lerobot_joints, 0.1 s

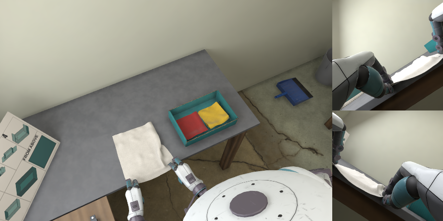R joints 24 42 -64 119 -73 -64 99, 504 -79 754, 77 4 -64, 64 3 77, 0, tips 22 46 155, 30 63 155, 6 63 155. L joints 41 55 -81 119 -71 -61 113, 522 129 755, 74 -18 -65, -63 15 -76, 0, tips 22 -48 154, 31 -64 155, 6 -64 154. Torso joints 483. Base. Camera 112 144 2007, 46 -24 -85, -51 -86 -4
{"right_j1.pos": 24.0, "right_j2.pos": 41.6, "right_j3.pos": -64.4, "right_j4.pos": 118.8, "right_j5.pos": -72.8, "right_j6.pos": -64.2, "right_j7.pos": 98.7, "right_grip.pos": 0, "right_thumb_x.pos": 21.6, "right_thumb_y.pos": 45.9, "right_thumb_z.pos": 154.6, "right_index_x.pos": 29.8, "right_index_y.pos": 62.9, "right_index_z.pos": 154.9, "right_middle_x.pos": 6.0, "right_middle_y.pos": 63.1, "right_middle_z.pos": 154.7, "left_j1.pos": 41.0, "left_j2.pos": 55.1, "left_j3.pos": -81.2, "left_j4.pos": 118.8, "left_j5.pos": -71.1, "left_j6.pos": -61.0, "left_j7.pos": 112.9, "left_grip.pos": 0, "left_thumb_x.pos": 22.4, "left_thumb_y.pos": -47.7, "left_thumb_z.pos": 154.3, "left_index_x.pos": 30.9, "left_index_y.pos": -64.3, "left_index_z.pos": 155.4, "left_middle_x.pos": 6.2, "left_middle_y.pos": -63.5, "left_middle_z.pos": 154.3, "t1.pos": 482.7, "forward.pos": 0.0, "left.pos": 0.0, "turn_left.pos": 0.0}

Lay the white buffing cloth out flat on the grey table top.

{"right_j1.pos": 24.3, "right_j2.pos": 41.8, "right_j3.pos": -64.0, "right_j4.pos": 119.5, "right_j5.pos": -70.8, "right_j6.pos": -63.9, "right_j7.pos": 97.4, "right_grip.pos": 0, "right_thumb_x.pos": 22.5, "right_thumb_y.pos": 61.7, "right_thumb_z.pos": 149.6, "right_index_x.pos": 29.2, "right_index_y.pos": 53.6, "right_index_z.pos": 152.4, "right_middle_x.pos": 6.4, "right_middle_y.pos": 59.2, "right_middle_z.pos": 152.8, "left_j1.pos": 41.4, "left_j2.pos": 55.1, "left_j3.pos": -80.9, "left_j4.pos": 119.2, "left_j5.pos": -69.8, "left_j6.pos": -60.6, "left_j7.pos": 112.1, "left_grip.pos": 0, "left_thumb_x.pos": 22.7, "left_thumb_y.pos": -62.0, "left_thumb_z.pos": 149.8, "left_index_x.pos": 29.8, "left_index_y.pos": -54.1, "left_index_z.pos": 151.6, "left_middle_x.pos": 6.5, "left_middle_y.pos": -59.8, "left_middle_z.pos": 152.4, "t1.pos": 482.7, "forward.pos": 0.0, "left.pos": 0.0, "turn_left.pos": 0.0}
